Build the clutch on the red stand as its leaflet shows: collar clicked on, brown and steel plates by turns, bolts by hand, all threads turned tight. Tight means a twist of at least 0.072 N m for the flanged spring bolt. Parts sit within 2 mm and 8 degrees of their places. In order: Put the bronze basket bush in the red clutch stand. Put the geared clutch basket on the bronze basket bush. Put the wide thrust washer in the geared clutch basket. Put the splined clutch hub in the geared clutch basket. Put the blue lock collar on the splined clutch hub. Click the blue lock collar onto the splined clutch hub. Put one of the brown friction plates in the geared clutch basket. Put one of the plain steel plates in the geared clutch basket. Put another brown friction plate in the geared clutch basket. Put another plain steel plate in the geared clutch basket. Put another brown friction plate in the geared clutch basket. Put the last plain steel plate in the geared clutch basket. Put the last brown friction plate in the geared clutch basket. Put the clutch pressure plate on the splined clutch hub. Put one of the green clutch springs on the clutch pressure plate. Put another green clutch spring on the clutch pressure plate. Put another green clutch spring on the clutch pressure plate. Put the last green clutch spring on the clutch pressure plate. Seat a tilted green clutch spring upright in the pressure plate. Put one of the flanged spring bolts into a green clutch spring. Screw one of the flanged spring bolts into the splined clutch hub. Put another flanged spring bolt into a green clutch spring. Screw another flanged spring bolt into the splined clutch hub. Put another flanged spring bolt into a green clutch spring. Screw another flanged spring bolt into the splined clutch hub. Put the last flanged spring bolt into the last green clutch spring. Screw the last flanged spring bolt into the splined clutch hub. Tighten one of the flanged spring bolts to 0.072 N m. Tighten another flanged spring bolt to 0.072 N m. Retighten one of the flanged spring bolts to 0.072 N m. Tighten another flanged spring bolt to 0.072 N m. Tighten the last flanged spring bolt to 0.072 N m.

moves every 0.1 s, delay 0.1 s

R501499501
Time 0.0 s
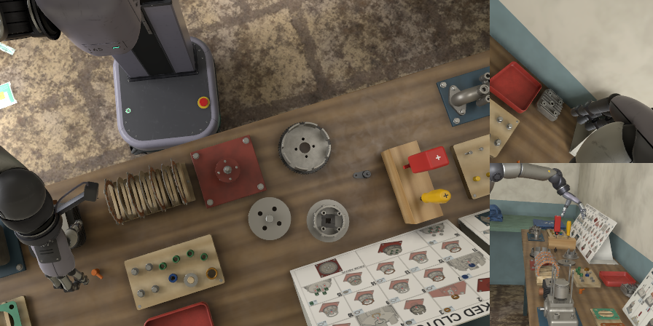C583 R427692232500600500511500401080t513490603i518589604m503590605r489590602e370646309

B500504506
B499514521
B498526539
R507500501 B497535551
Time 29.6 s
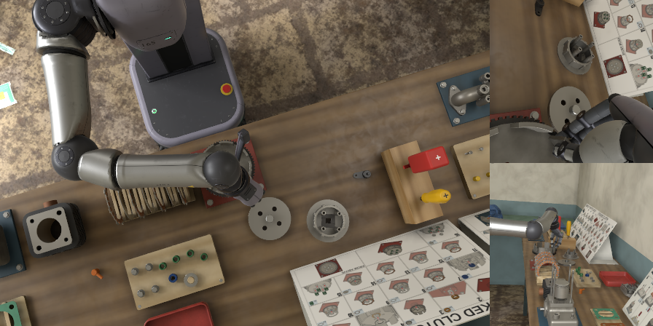C583 R498750266478596518576529441000t512534604i517545606m502544605r489539602e416712277

hold
R501497501
Rm502489494r501499500
hold
hold
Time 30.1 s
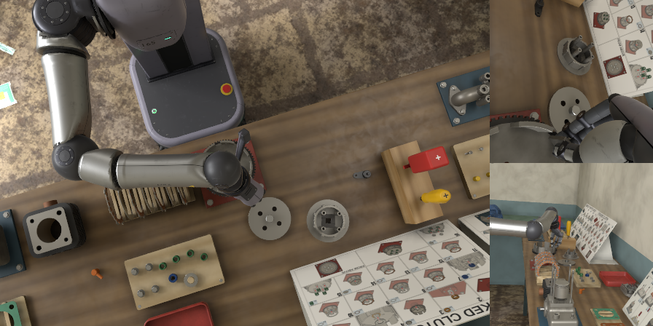C583 R499750266478596518576529441000t512534604i517545606m503545605r489539602e416712277

R500505501500502503500m498492496r501498499e504506501
R500512500499503505500e507505501
R500519501499503505500t503532482r501496498e507507501
R500520501m499490495r501494497e503509501
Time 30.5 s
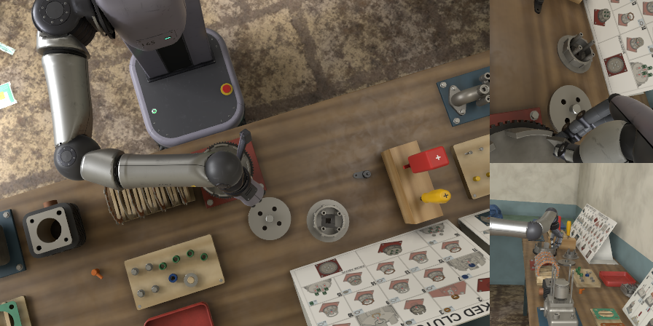C583 R499752266476595518574530440000t511534604i517544605m506546606r489541603e417713277

R500517501e500509501
R500513501m499489494r501495498e499508501
R500510501r501497498e500505501
R500508502e501502500
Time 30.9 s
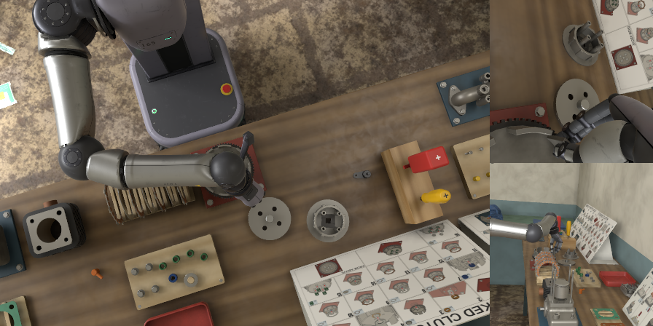C583 R499759266474595517573531439000t511534604i517544605m505546606r489540603e418716278

R500506502
Rm502490494r501497499
R500498501
hold
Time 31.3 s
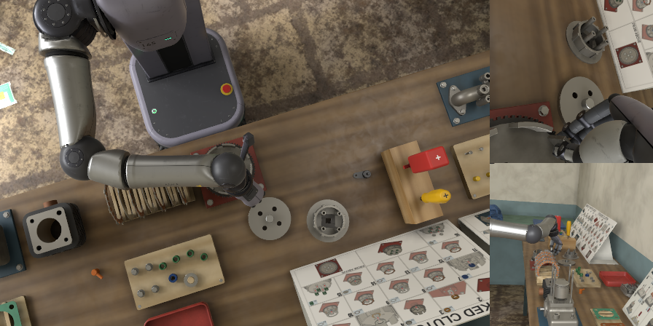C583 R499761266474595517573531439000t512534604i517545605m503544605r490539602e418717278

Rm498491496
hold
R500500502500500500500t501518493i499489495m498496498r500499500
Rt501500500i500499500m502500500r500499500
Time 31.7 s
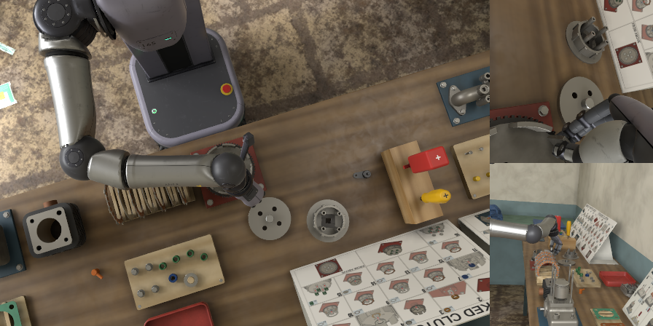C583 R499761266474595517573531439000t512534604i517545606m505545605r490538602e418717278

Rt501498500i500501500m503502500r500501500
Rt500497500i501502500m502503500r500503500
Rt500497500i500503500m502504500r499505501
Rt500493500i500509500m501508500r499512500
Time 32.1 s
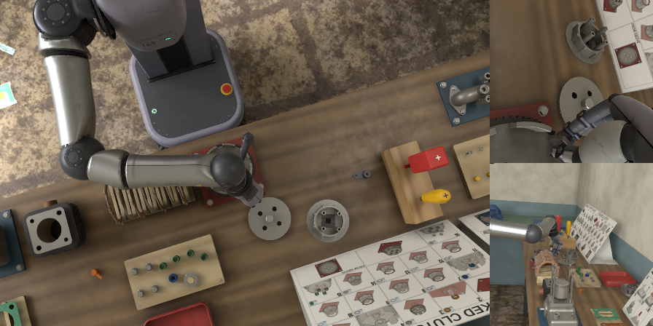C583 R499761266474595517573531438003t513531605i517547606m507547605r490539602e418717278

Rt500490500i500513499m500510500r500518500
Ri500510500m498508500r500515499
Ri500506500m497505500r501510500
hold
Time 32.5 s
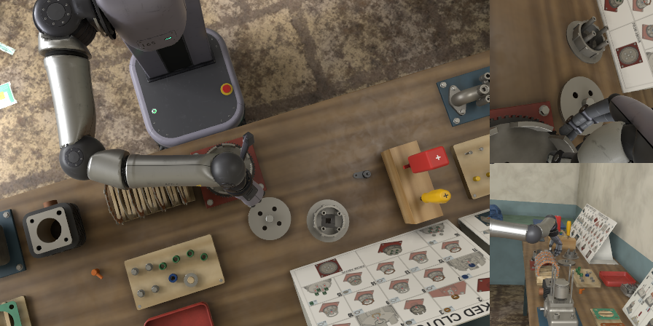C583 R499762266474595517573531439022t513522605i518557605m507557606r489555602e418717278

Rm498500500
Rm498500500
R500491501
R500477501
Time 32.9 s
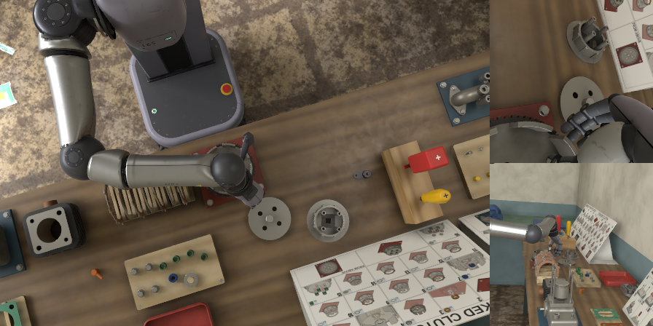C583 R499761266474595517573531439026t513520605i518559606m504559605r490559603e418717278

R500465501e503483499
R500458501e503481499
R500464501e503486500
R500477501
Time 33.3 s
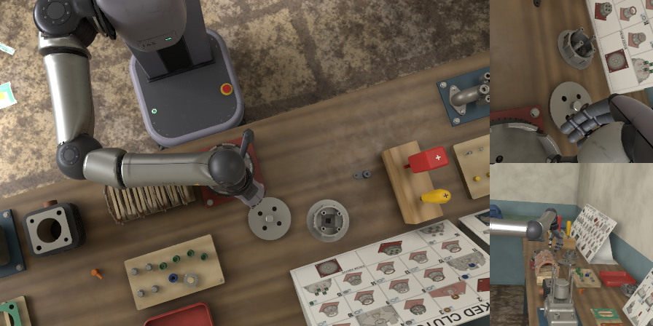C583 R499750266474595517573531438026t513520605i518559606m503559605r490559603e418712277

hold
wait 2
R501499501
Rt500497501i500504501m500502500r500499499
Rt500488501i501514501m500510501r500489494
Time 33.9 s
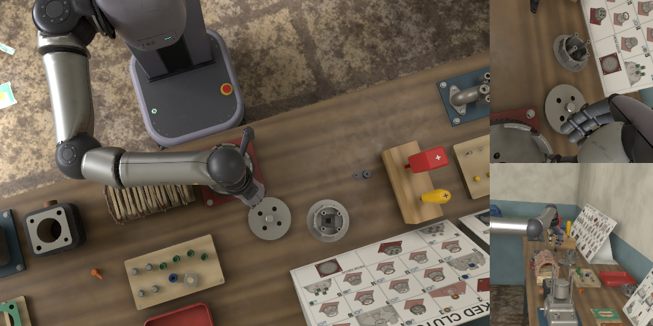C583 R499746266474595517573531439026t513520605i518559606m503559605r490559603e418710277

Rt500477500i502524500m501521501r501478480
Rt500474498i502525498m502527500r502475463
Rt500479498i501516498m502522499r502484463
Ri501509498r501496473
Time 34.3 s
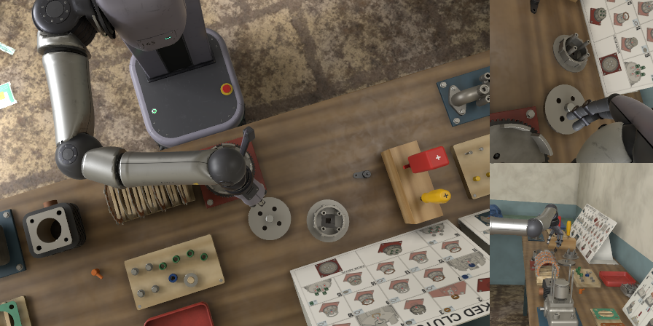C583 R499746266474595517573531439073t513497605i519584606m504581607r491534575e419710277

Rr501500490
Rr500500496
Rr500501498
R498500498t500509501i500496501m500496499
R489504483498499498500t500516501i500488501m500488499
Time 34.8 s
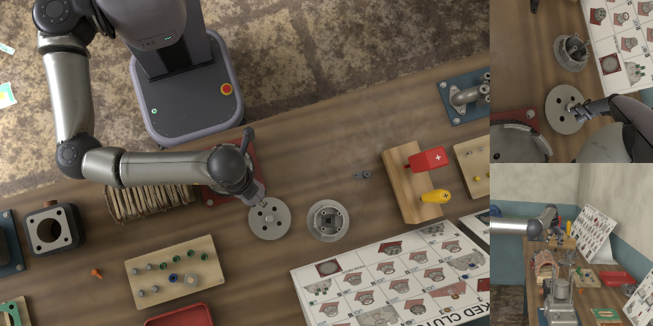C583 R499746266474595517573531439080t513489603i520589604m505589606r492533557e419710277

R478509466497498495500t500515501i500487501m500489500
R470512453496497493500t500512500i500488500m500487500
R466513448495496492500i500489500m500488500e464515500
R466512447495496493500t500507500i500491500m500489500
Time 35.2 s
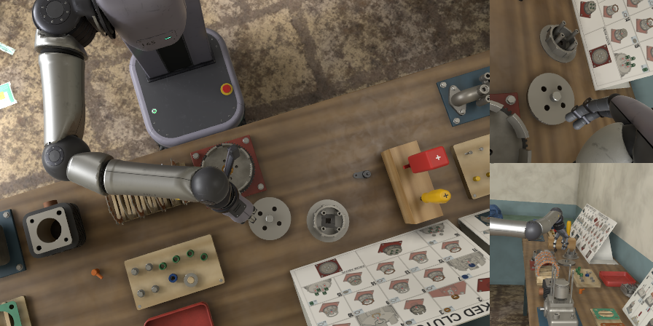C583 R492750254479597514576525440056t513506604i520575605m505575605r492534556e412711277

R466511447495496493500t500512499i500496500m500497500r500500499
R466508447495496492500t500503500i500498500m500498500
R466506447495497492500t500509499i499495499m500495499e480510503
R466508447495497492500t500497500i500498500m500498500e485512503
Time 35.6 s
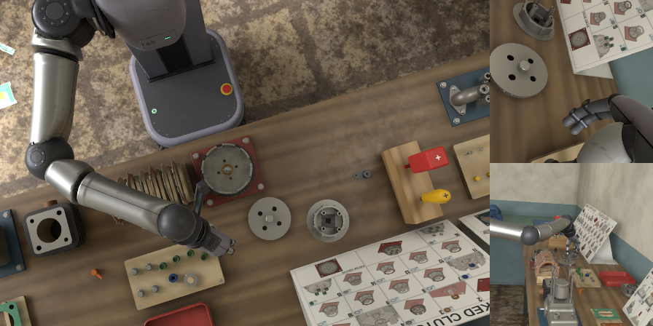C583 R481753235488599508581514442041t513515604i520568605m505569605r492534555e401715277

R467512448495497493500
R468517448495497493500r500500501
R470519452495497493500
R479515467496498495500
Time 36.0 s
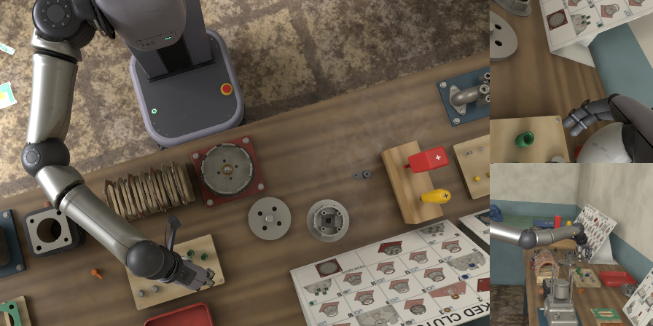C583 R470758216497600502583504445041t513513604i520566605m505567605r492534555e398719278

R489507484
hold
hold
hold
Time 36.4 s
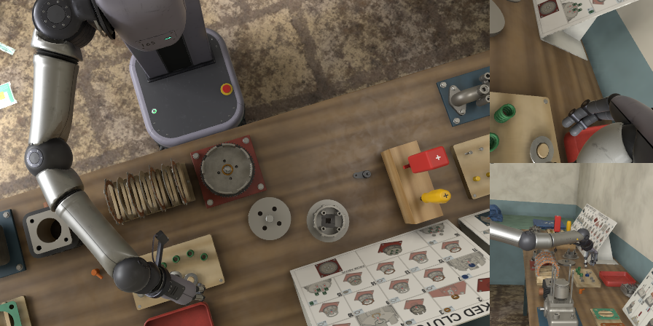C583 R466761210500600500584500446042t513512604i520566605m505567605r492534556e399721278

hold
hold
hold
R502499501
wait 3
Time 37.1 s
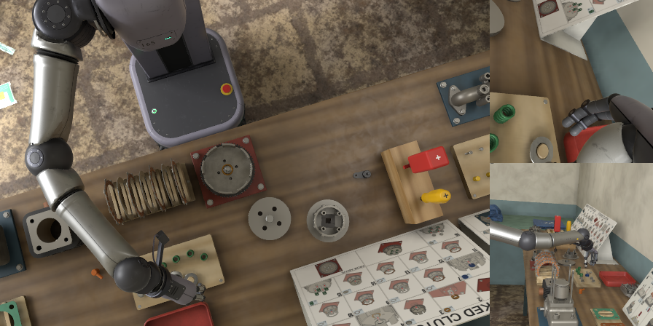C583 R466761210500600500584500446042t513512604i520566605m505567605r492534556e399721278

hold
R501513501
R501526501
R501529501e504516502
R500522501
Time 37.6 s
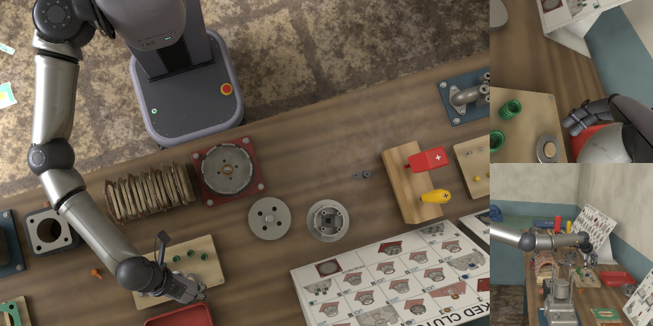C583 R466766210500600500584500446042t513512604i520566605m505567605r492534556e399722278

R500511501
hold
hold
Rt500505500i500496500m500496500
